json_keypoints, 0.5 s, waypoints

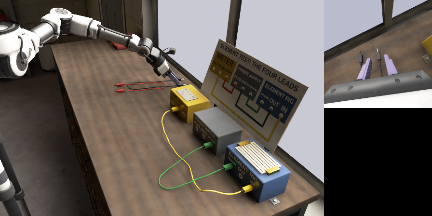R 914 42 37, 59 -24 -77, -37 -93 0, 36. Base. Camera 221 -979 671, 43 72 -54, 85 -52 0
{"arm": {"points": [843.2, 70.3, 129.2, 924.8, 67.7, 37.0, 904.1, 15.7, 37.1]}, "base": [0.0, 0.0, 0.000]}

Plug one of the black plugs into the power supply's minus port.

{"arm": {"points": [857.6, 63.6, 110.9, 939.4, 61.1, 18.8, 918.7, 9.0, 18.9]}, "base": [0.2, -0.1, 0.000]}
